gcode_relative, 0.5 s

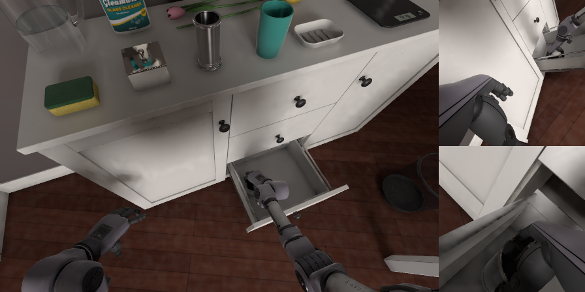R 438 -276 165, 0 0 -100, 98 22 0, 62, tips 15 6 125, 24 82 126, 5 84 125, -13 77 122, -34 77 110. L 355 222 488, 0 0 -100, -76 65 0, 96, tips 15 12 123, 26 -105 124, 5 -106 125, -16 -106 122, -40 -102 103. Base. Head -20 62. Camera 220 -22 1144, 44 -16 -88, -34 -94 0

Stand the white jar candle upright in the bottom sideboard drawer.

T1 G91 G1 X0.4 Y0.0 Z-4.0 A0.0 B0.0 C0.0 S47.2
T1 M100 (ring) -0.5 -0.2 -0.2
